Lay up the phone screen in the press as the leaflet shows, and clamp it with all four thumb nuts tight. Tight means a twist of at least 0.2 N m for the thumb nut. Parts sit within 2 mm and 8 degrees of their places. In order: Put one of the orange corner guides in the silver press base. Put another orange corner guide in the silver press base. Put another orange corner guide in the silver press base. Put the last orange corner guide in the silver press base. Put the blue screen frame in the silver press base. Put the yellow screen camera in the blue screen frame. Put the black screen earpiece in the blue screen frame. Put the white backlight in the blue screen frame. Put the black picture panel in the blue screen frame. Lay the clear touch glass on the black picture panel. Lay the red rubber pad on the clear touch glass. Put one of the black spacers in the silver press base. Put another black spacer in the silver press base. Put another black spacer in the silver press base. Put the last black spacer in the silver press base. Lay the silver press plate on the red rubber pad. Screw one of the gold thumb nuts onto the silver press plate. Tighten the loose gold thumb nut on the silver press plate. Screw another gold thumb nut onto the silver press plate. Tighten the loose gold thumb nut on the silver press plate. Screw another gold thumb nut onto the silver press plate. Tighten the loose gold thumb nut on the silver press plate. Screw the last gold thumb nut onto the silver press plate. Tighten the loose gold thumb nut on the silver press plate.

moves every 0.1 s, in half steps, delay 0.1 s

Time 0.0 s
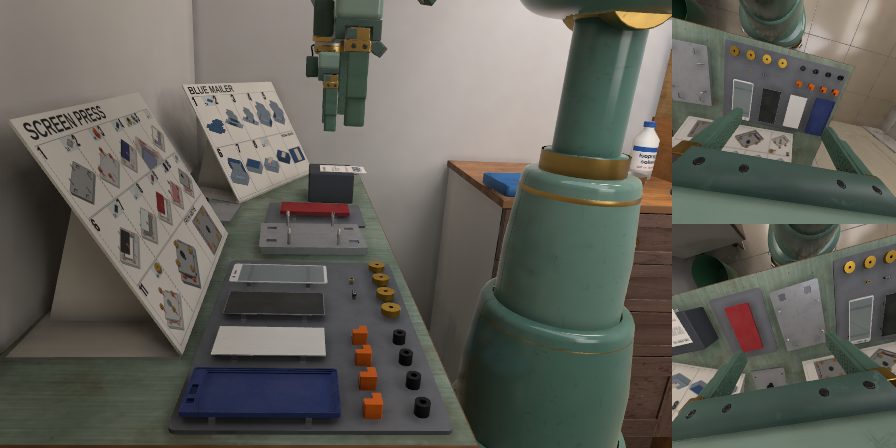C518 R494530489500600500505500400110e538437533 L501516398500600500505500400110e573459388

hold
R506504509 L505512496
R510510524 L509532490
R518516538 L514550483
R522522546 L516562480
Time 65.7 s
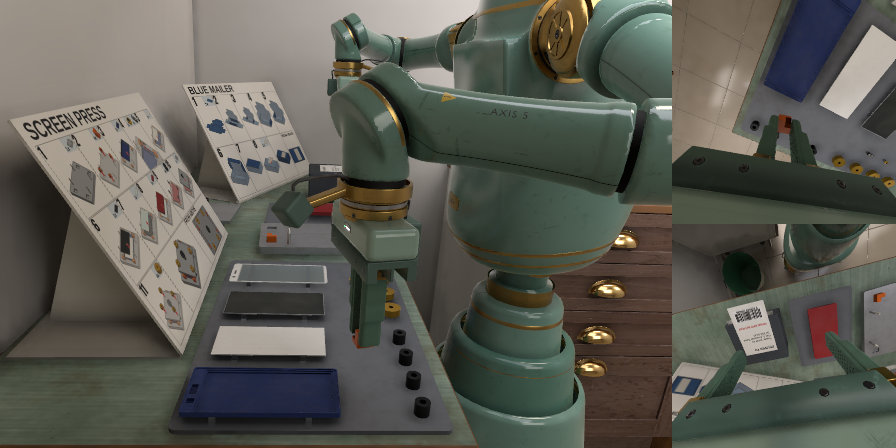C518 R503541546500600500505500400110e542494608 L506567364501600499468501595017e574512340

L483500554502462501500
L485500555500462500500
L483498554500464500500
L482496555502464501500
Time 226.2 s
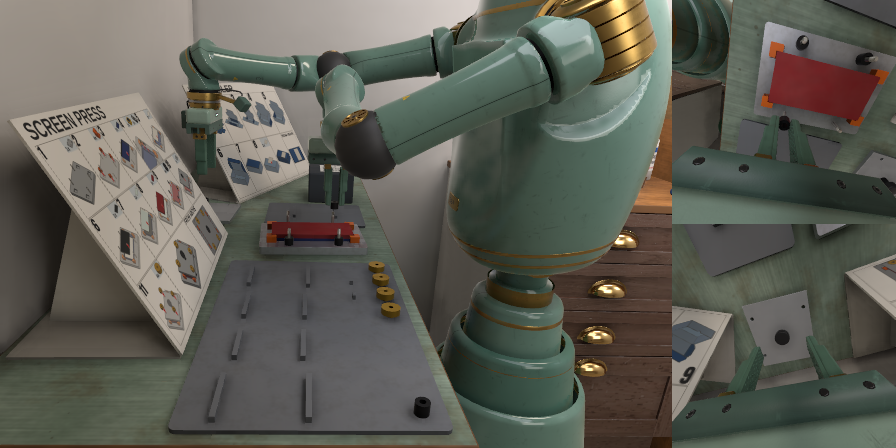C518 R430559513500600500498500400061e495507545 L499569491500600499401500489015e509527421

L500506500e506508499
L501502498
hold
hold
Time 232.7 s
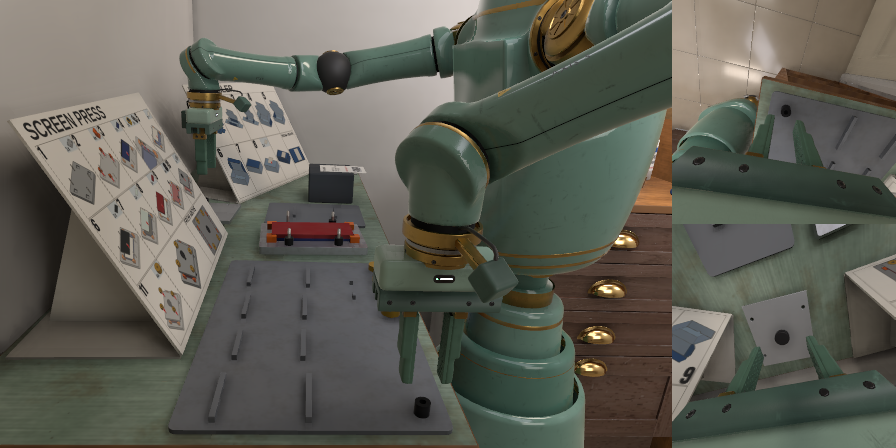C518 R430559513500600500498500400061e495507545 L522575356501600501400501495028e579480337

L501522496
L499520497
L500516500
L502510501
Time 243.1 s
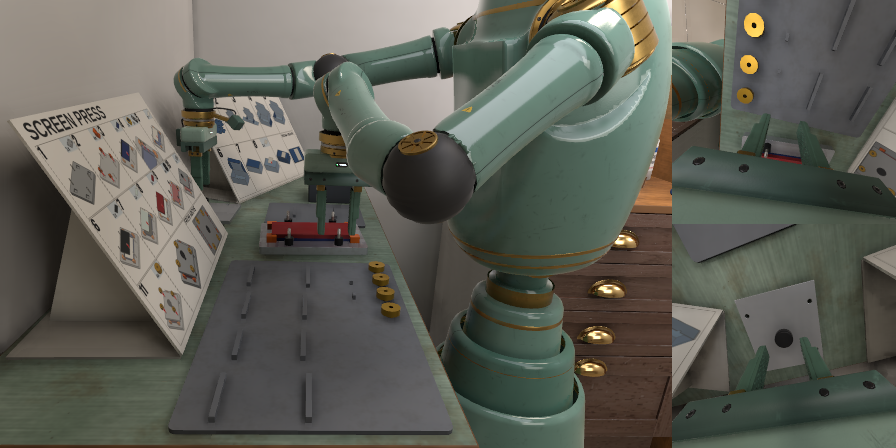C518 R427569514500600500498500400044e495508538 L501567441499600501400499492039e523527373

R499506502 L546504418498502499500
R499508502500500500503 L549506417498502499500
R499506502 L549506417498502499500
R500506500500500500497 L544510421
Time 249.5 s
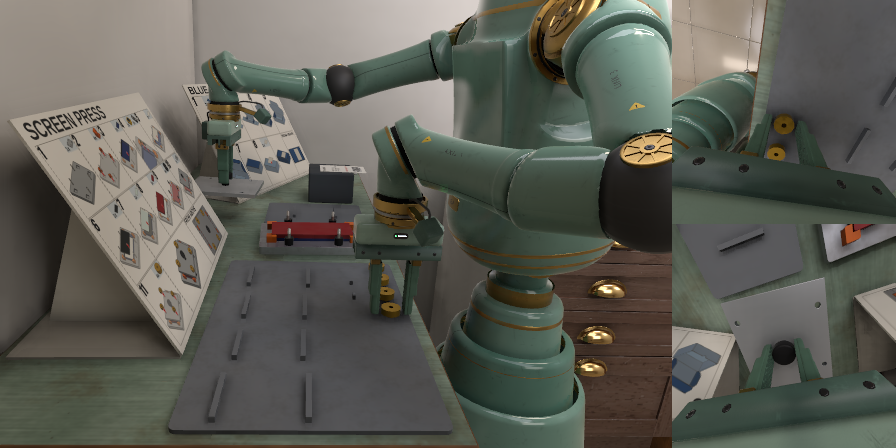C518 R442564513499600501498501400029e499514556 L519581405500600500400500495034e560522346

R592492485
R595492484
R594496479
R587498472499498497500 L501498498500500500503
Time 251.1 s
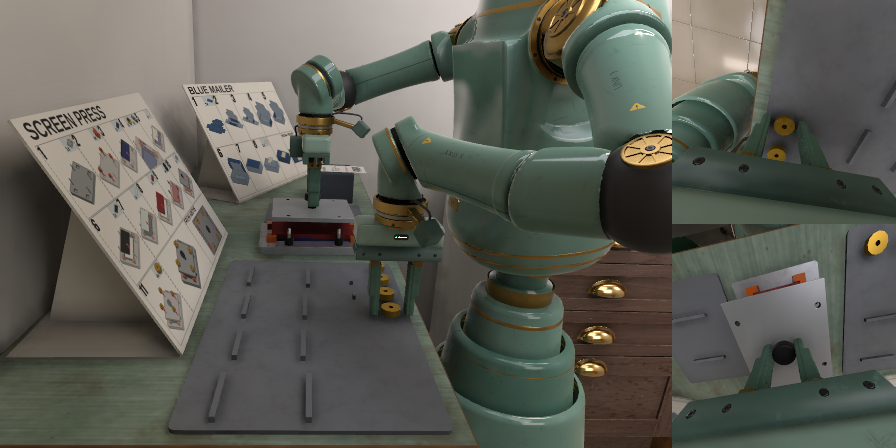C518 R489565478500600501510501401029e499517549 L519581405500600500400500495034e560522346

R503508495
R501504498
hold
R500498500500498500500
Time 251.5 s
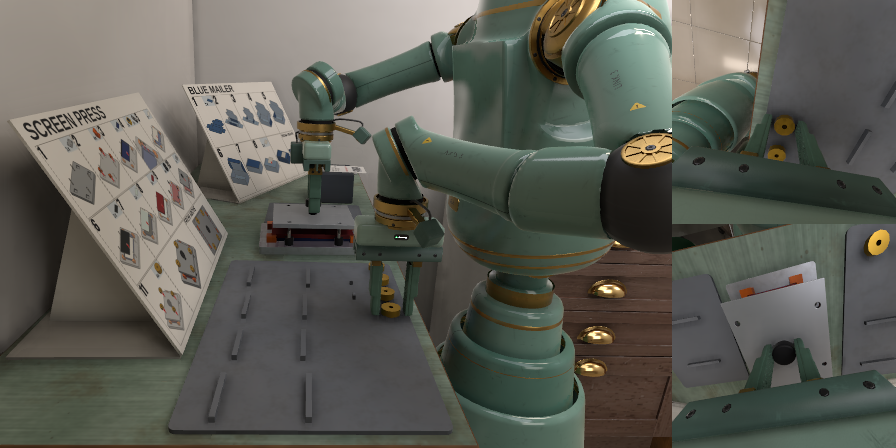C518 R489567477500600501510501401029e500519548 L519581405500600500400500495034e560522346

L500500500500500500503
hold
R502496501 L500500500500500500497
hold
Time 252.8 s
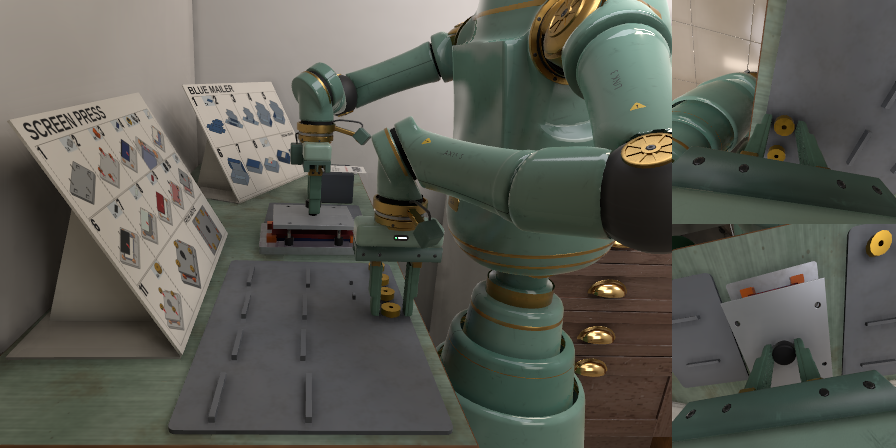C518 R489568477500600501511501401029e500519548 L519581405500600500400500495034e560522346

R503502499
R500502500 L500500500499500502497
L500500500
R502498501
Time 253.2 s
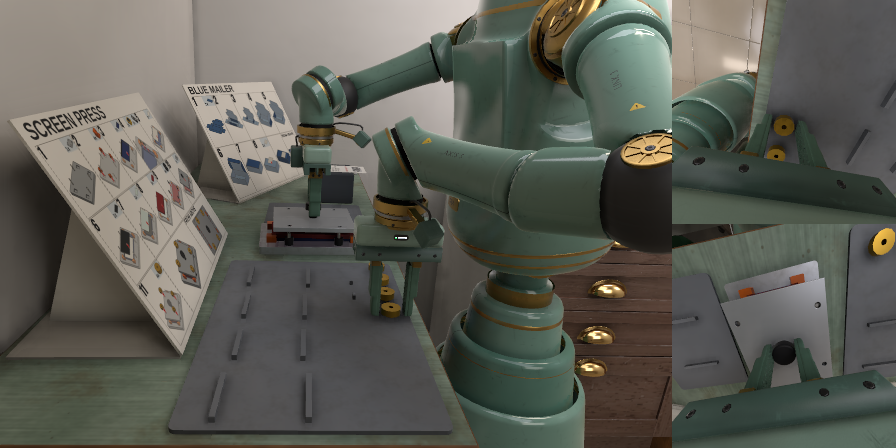C518 R489569477500600501511501401029e500520548 L519582405500600500400500495034e560522346

hold
hold
hold
L502498501500500500503
hold
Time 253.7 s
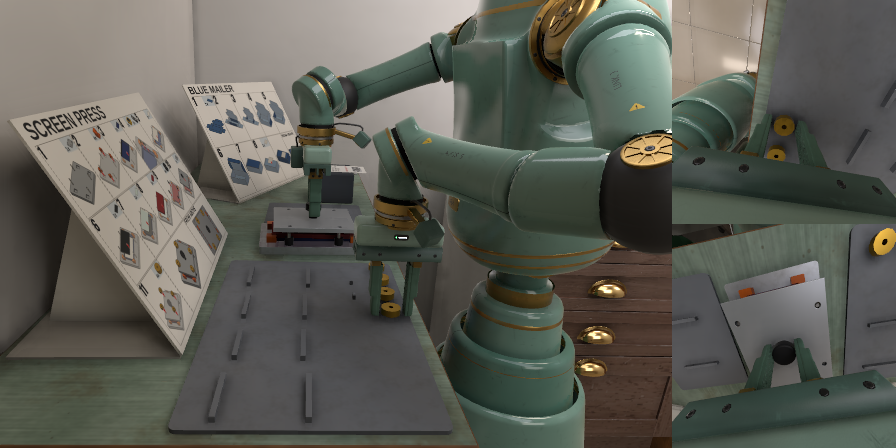C518 R489569477500600501511501401029e500520548 L519581405500600500400500495034e560522346

L500500500500500500497
L501500498
hold
hold
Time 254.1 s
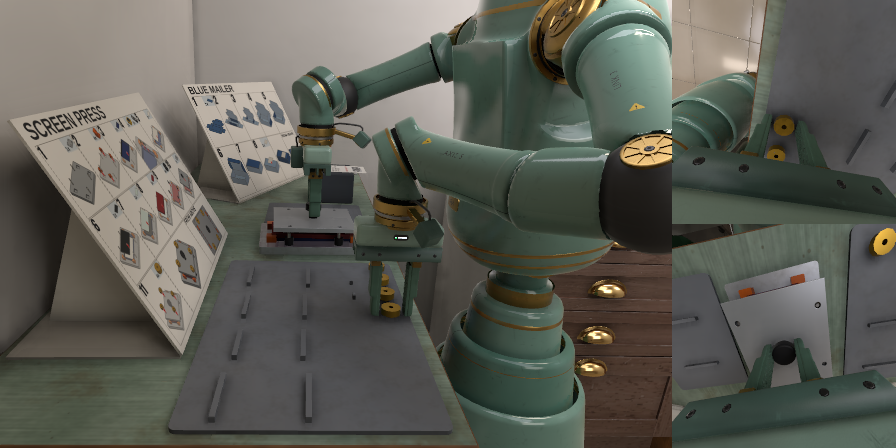C518 R489569477500600501511501401029e500520548 L519582405500600500400500495034e560522346

R500498500
R500502500
R500504500
R500504500 L502498501500500500503
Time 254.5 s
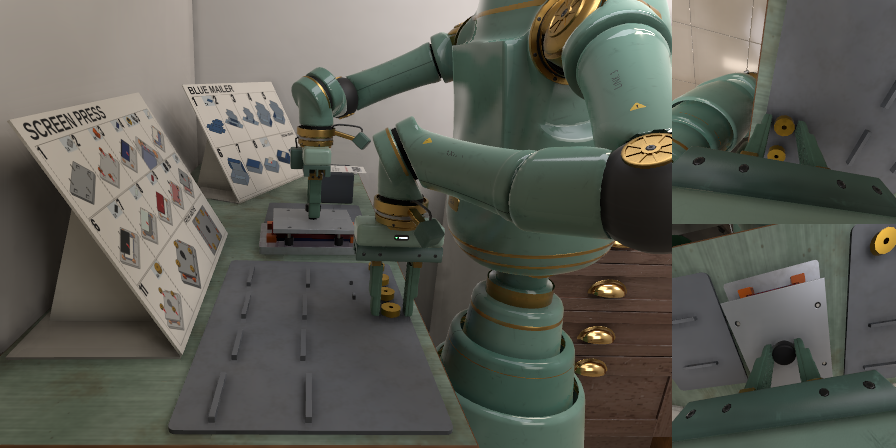C518 R489570477500600501511501401029e500520548 L519581405500600500400500495034e560522346

R500504500
R502504501 L500500500502500501497
R502504501 L500500500
R502502501
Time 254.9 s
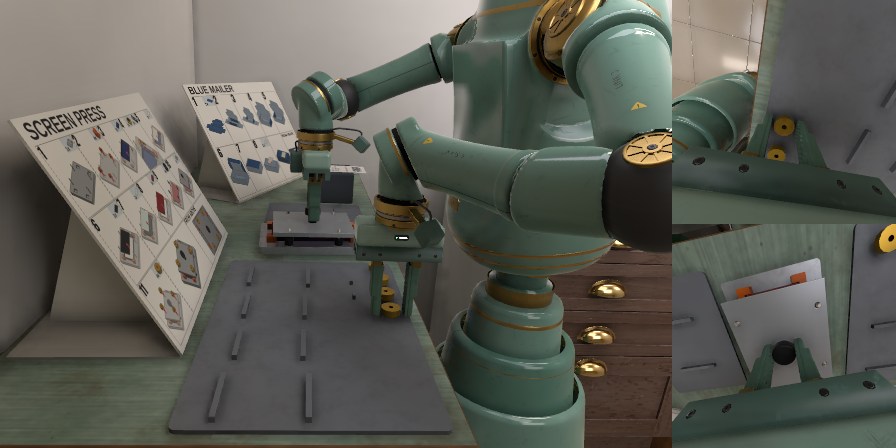C518 R489572477500600501511501401029e501521548 L519582405500600500400500495033e560522345

R500502500
hold
hold
hold
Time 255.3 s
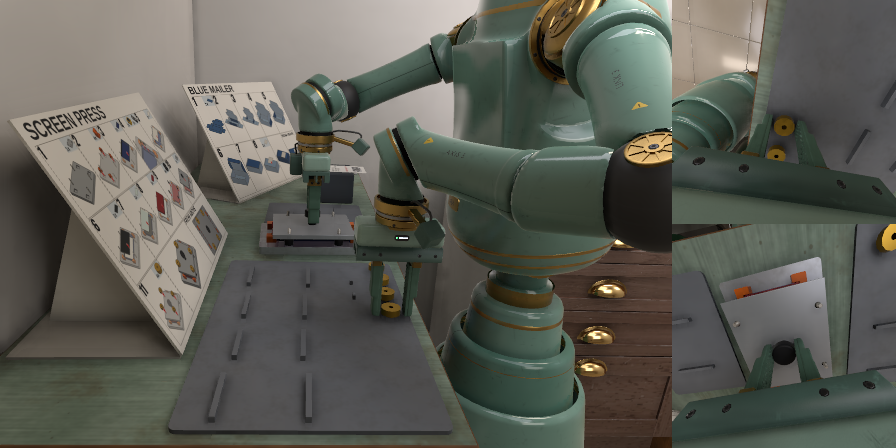C518 R489572477500600501511501401029e501522548 L519581405499600500400499495033e561522345

R502500501500500500515
R502500501500500500511
hold
hold
hold
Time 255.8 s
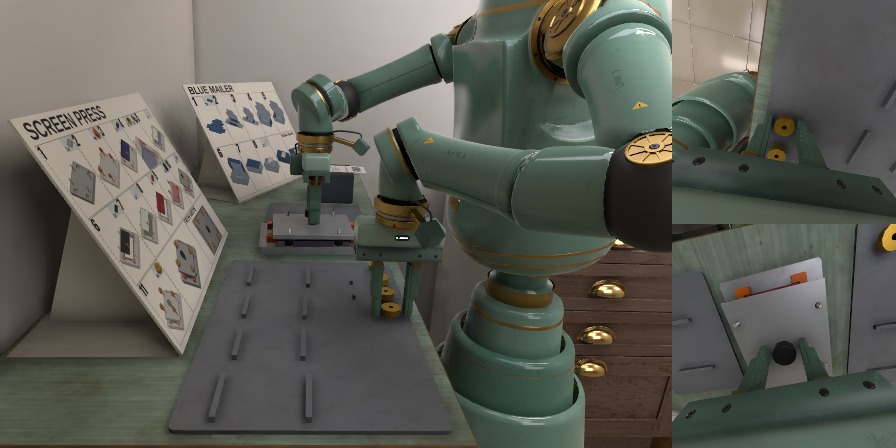C518 R489573477500600501511501401040e501522548 L519581405499600500400499495033e561522345

hold
R500488500
R502474501
R502462504
R503454514
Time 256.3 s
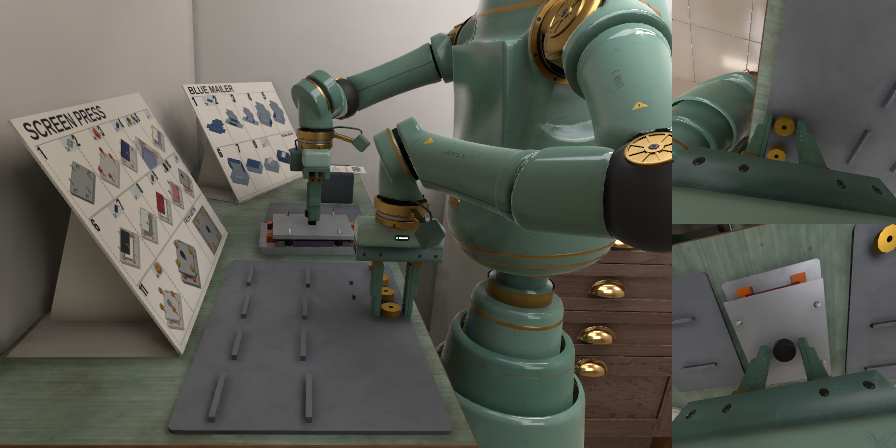C518 R489570477500600501511501401040e500520548 L519581405499600500400499495033e561522345

R506452541
R511454570e507470568
R514462589500498500500e519478586
R514470597500496500500e529480592
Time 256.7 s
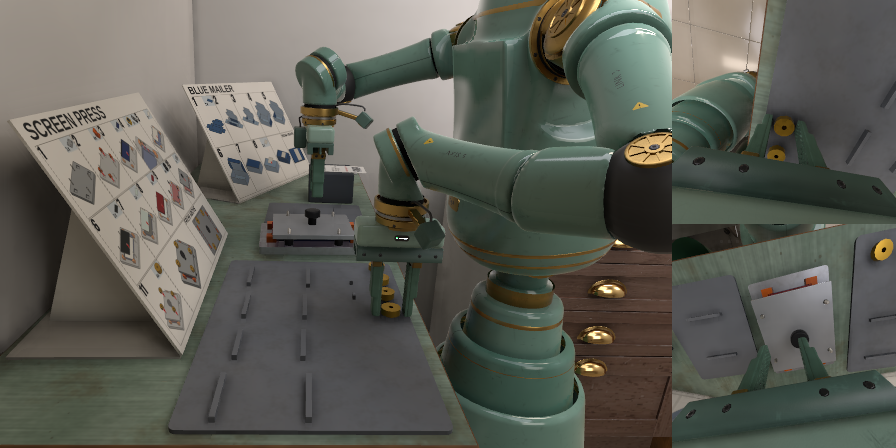C518 R490560486500600500511500401040e500513557 L519581405499600500400499495033e561522345

R517476600e540480595
R518478602501496498500e547480595
R517478603e555480593
R514476604501496498500e563478589
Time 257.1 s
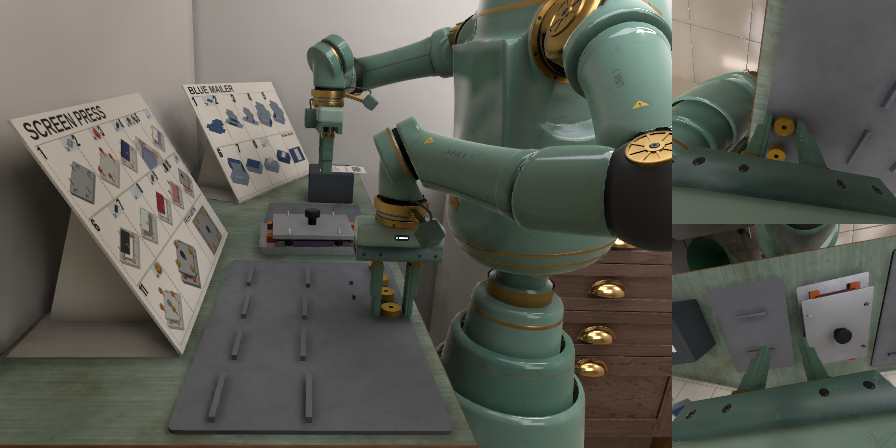C518 R494554507500600500514500401040e508509578 L519581405499600500400499495033e561522345

R514478601501496498500
R514480601503496499500
R511482602503496499500
R509484598
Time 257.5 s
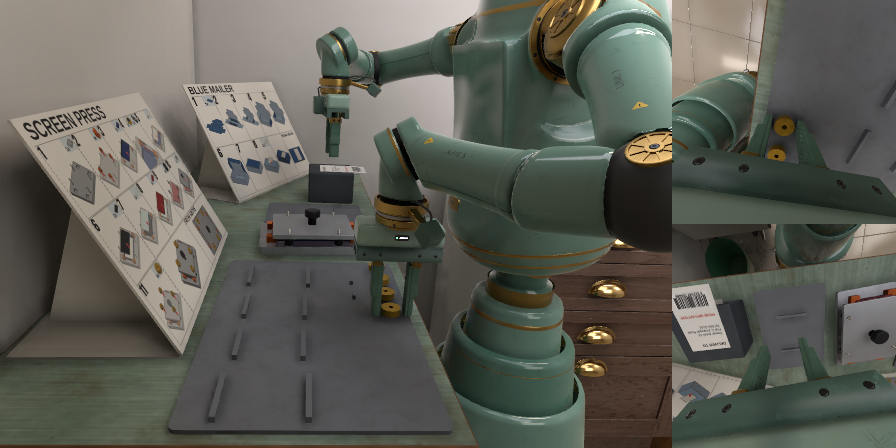C518 R497549529500600500516500401040e524504596 L519581405499600500400499495033e561522345

R507488575501498498500
R505492547
R502494523
hold
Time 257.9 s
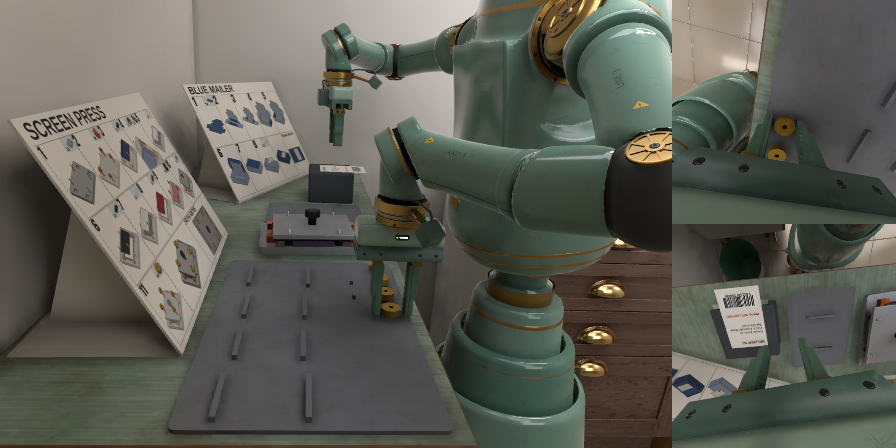C518 R498547545500600500518500402040e538499606 L519581405499600500400499495033e561522345

hold
hold
hold
L500500500500500500497
hold
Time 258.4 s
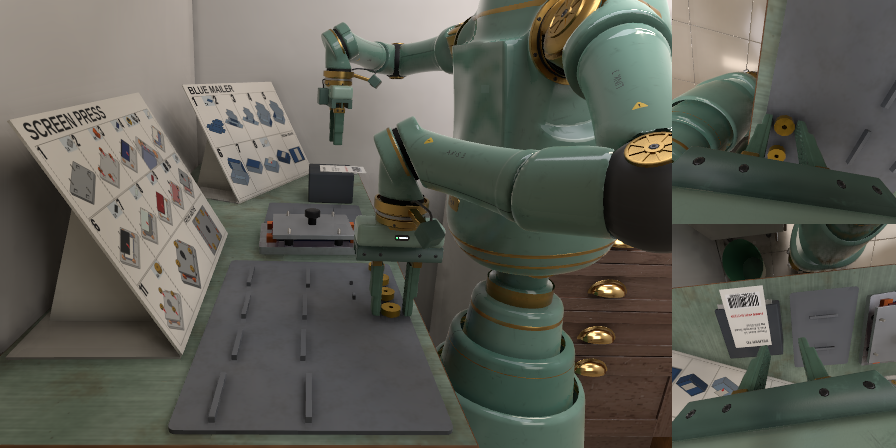C518 R498546546500600501518500402040e538498606 L519581405499600500400499495033e561522345

L502498501500500500497
hold
L500500500500500500497
hold
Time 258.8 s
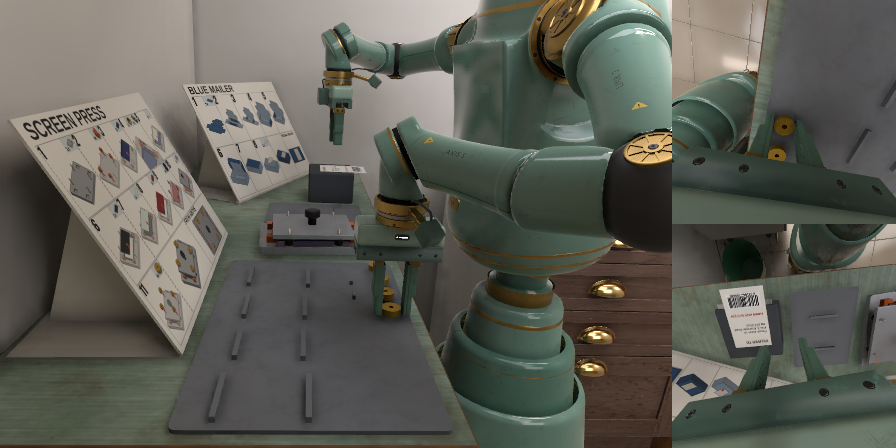C518 R498546546500600501518501402040e538498606 L519581405500600500400500495027e561522345

L500500500500500500497
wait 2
L500490500
L499476502
L497454512
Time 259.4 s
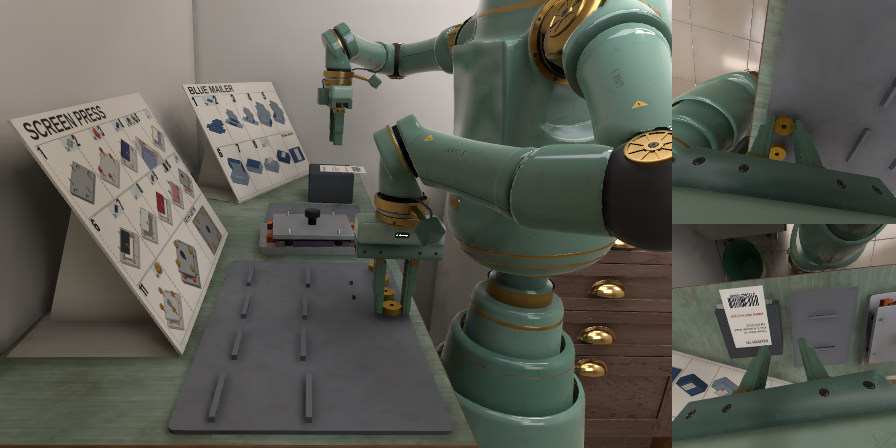C518 R498546546500600501518501402040e538498606 L519580405500600500400500495026e560521345

L492440526500498500500
L489442538498488499500
L486452546498478499500
L487470544500470500500
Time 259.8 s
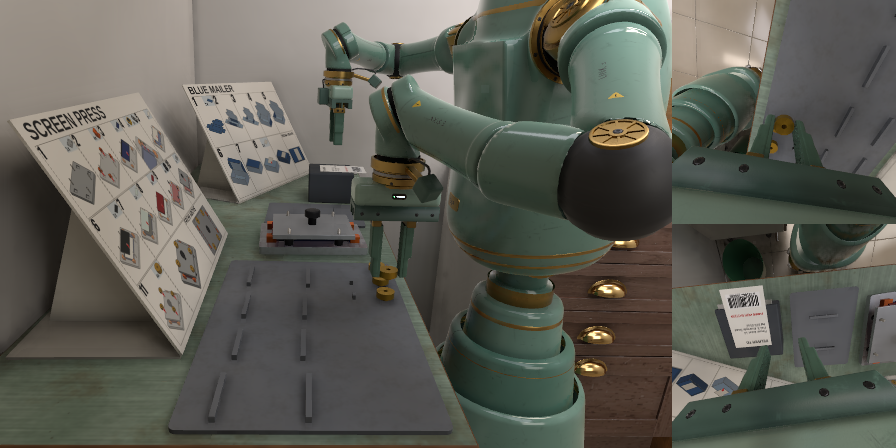C518 R498546546500600501518501402040e538498606 L517568411500600500401500488026e553520347

L489488538500466500500
L490496532500466500500
L493496529501466498500
L493498529503464499500
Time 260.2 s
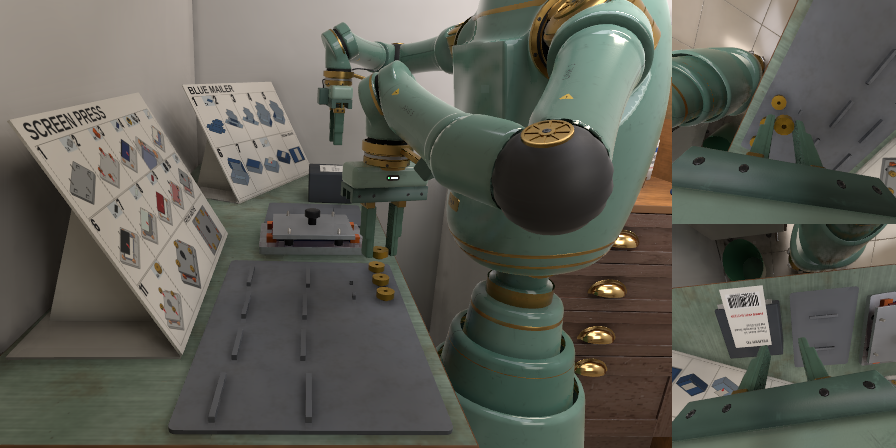C518 R498546546500600501518501402040e538498606 L515566419500600499407500464026e542521353

L492500530502466501500
L492500533500466500500
L490498532500464500500e468506526
L490496532500466500500e470506526
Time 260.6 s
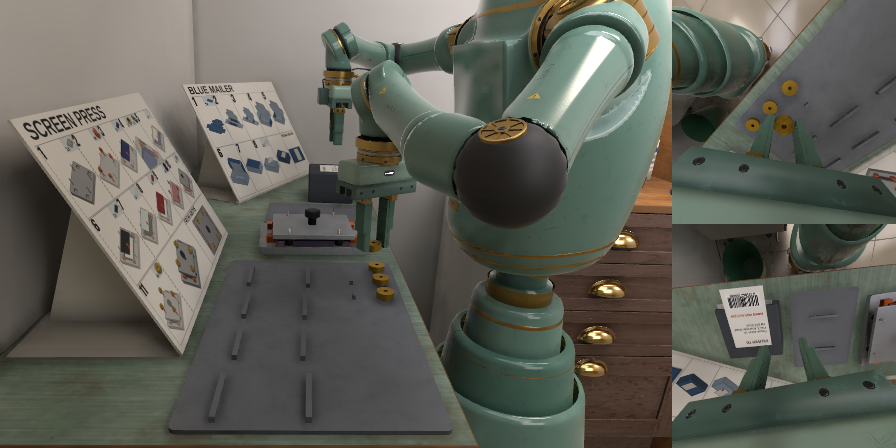C518 R498546546500600501518501402040e538498606 L513566426500600500420500441026e535522357

L492498530500466500500
L492498530500464500500
L492498530502466501500
L490498529502466501500
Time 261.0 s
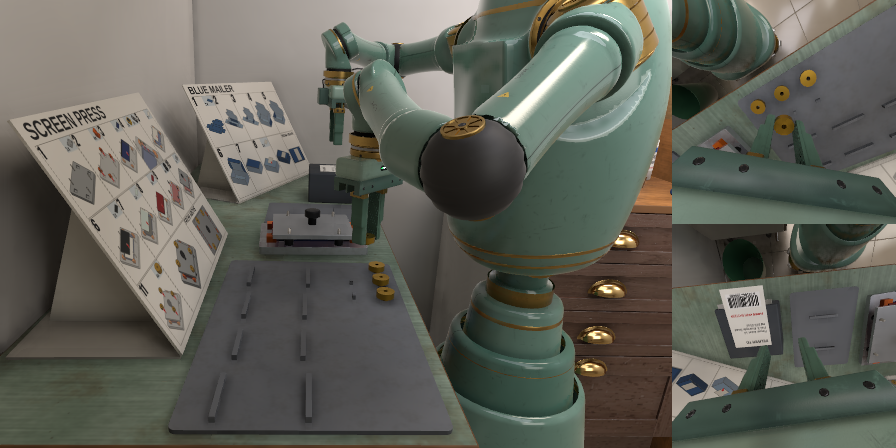C518 R498546546500600501518501402040e538498606 L511565433500600500438500421026e528522363

L492500530500466500500
L493500532500464500500
L494498530500464500500
L494500530500466500500e479502527
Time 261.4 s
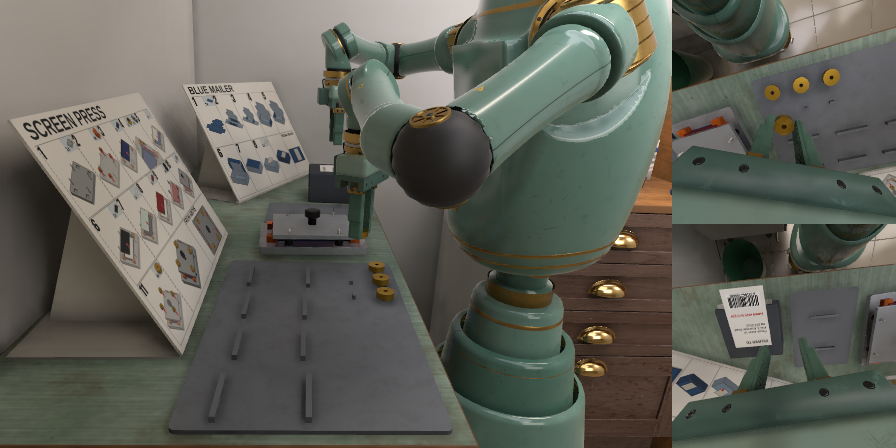C518 R498546546500600501518501402040e538498606 L509566440500600500461500408026e522521369

L492500530502466501500
L493500529502466501500
L493498529500466500500
L492498530500466500500
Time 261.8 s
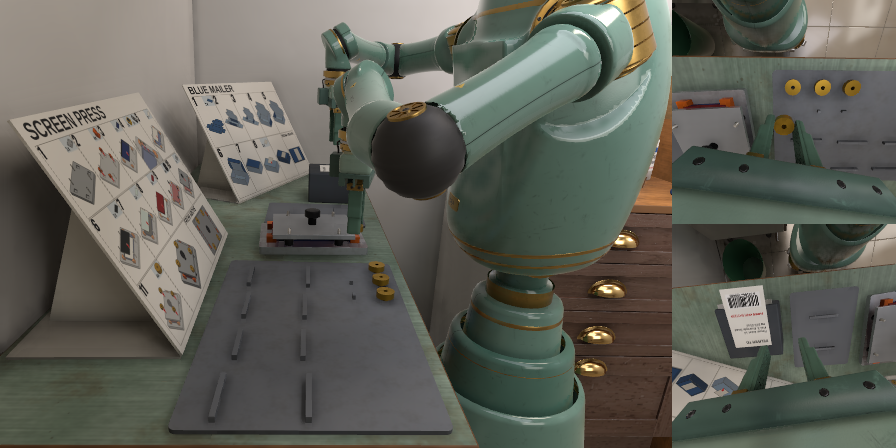C518 R498546546500600501518501402040e538498606 L507566446500600500487500401026e518521374

L492498530500466500500
L490496529502466501500
L491498528502464501500e485498526
L492498530500464500500e485498529
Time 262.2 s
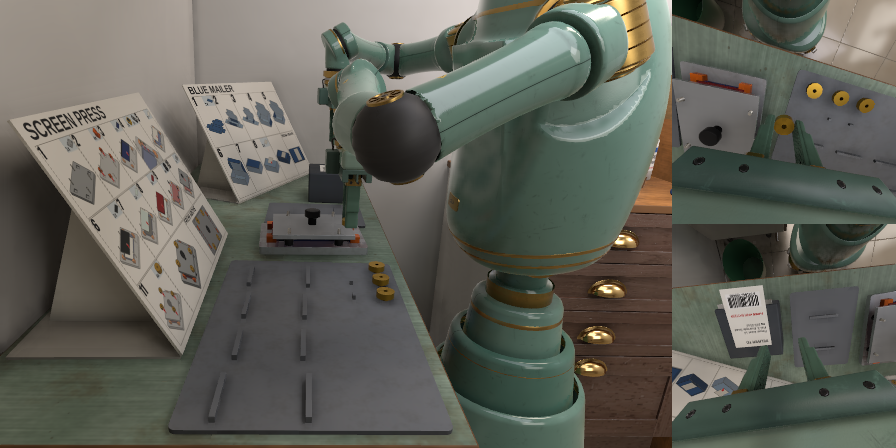C518 R498546546500600501518501402040e538498606 L505565453500600500513500401026e513518381

L492498530500466500500e485494529
L490500529500466500500e485494529
L490502529500466500500
L492508530502470501500
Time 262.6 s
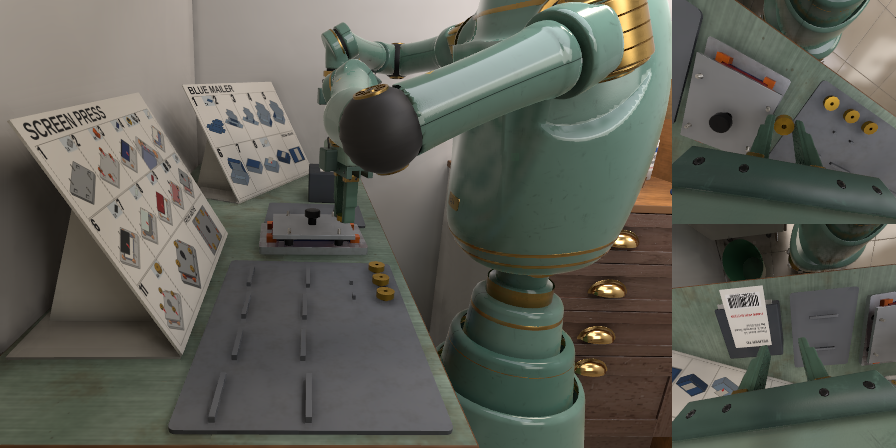C518 R498546546500600501518501402040e538498606 L503566460501600499539499408026e510517387

L494516530502476501500
L498518521500484500500
L499516512500492500500
L501510503
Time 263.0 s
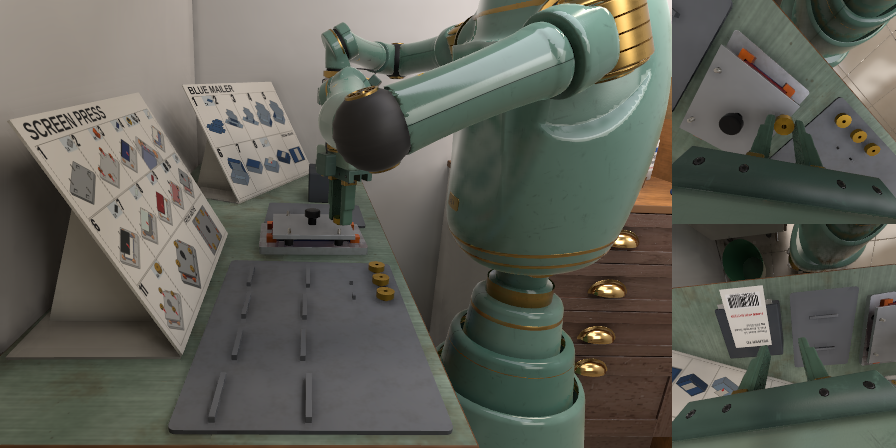C518 R498546546500600501518501402040e538498606 L502569465500600499554499416026e508518393

L500506500502500501500
hold
hold
hold
L500502500
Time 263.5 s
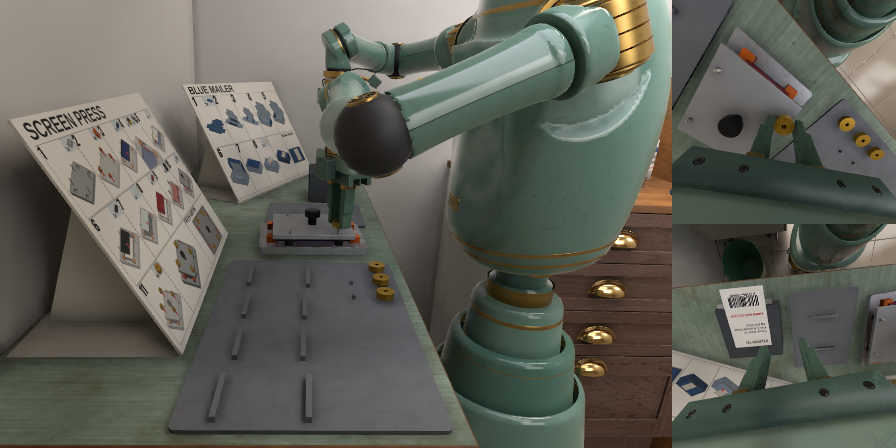C518 R498546546500600501518500402040e538498606 L501570465500600500554500416026e508520393

L500504500
L503504499
L503504499
L500504500
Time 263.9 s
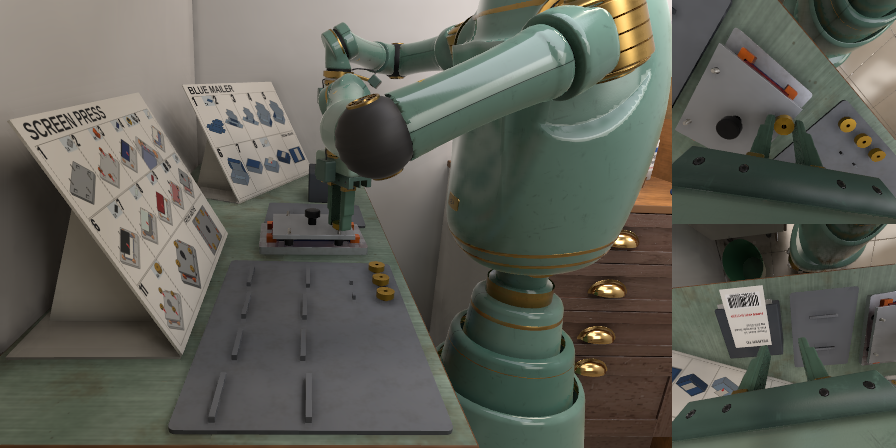C518 R498546546500600501518500402040e538498606 L502571465500600500554500416026e509520393

hold
L502500501
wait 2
L500500500
hold
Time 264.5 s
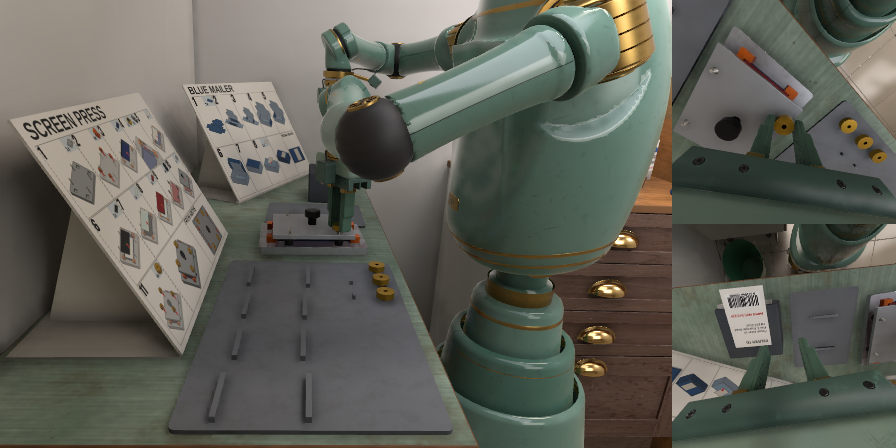C518 R498546546500600501518501402040e538498606 L501572465500600500554500416026e509521393

L500500500
L500502500
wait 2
L500502500500516500500
L500502500500536500500e506514502
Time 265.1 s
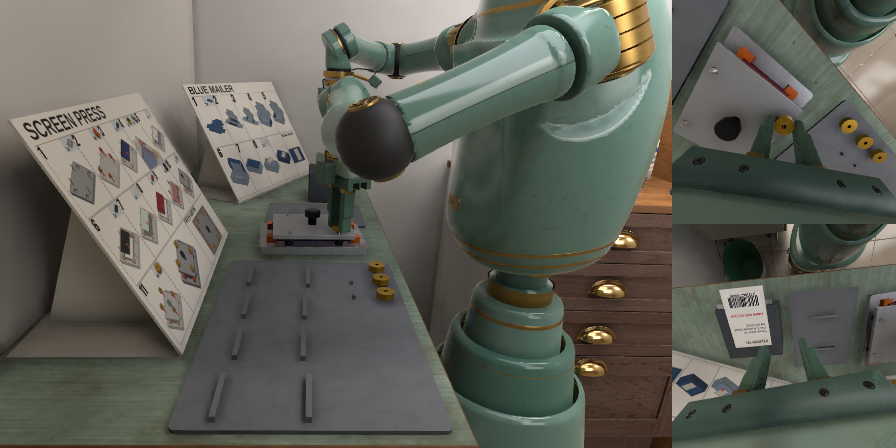C518 R498546546500600501518501402040e538498606 L501572465500600500553500415026e509521393

L500502500500556500500e508518503
L500502500500570500500e508518503
L500502500500576500500e509518501
L501502498500576500500
